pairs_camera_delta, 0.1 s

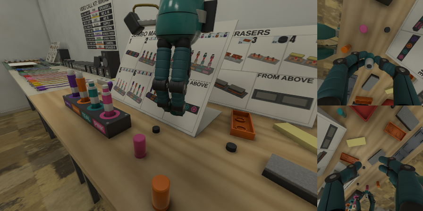R 313 -102 138, 1 91 42, 2 42 -91, 39, tips 0 -29 145, 12 28 146, -12 28 146. L 31 -7 220, 1 91 42, 39 -39 84, 16, tips 0 18 145, 12 -13 146, -12 -17 147. Base. Head 40 25. Camera 207, 0 -91 -42

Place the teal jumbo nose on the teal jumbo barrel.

R: position x=+0 y=+0 z=+0 rotation rx=+0.0 ry=+0.0 rz=+0.0 grip=+1 thumb thumb_x=+0 thumb_y=+0 thumb_z=+0 index index_x=+0 index_y=+0 index_z=+0 middle middle_x=+0 middle_y=+0 middle_z=+0 | L: position x=-36 y=-25 z=+16 rotation rx=-0.2 ry=-16.4 rz=-6.9 grip=-15 thumb thumb_x=+0 thumb_y=-13 thumb_z=-5 index index_x=+0 index_y=+8 index_z=-3 middle middle_x=+0 middle_y=+12 middle_z=-4 | base forward=+0 left=+0 turn_left=+0.0 | head pan=-0.1 tilt=+0.0
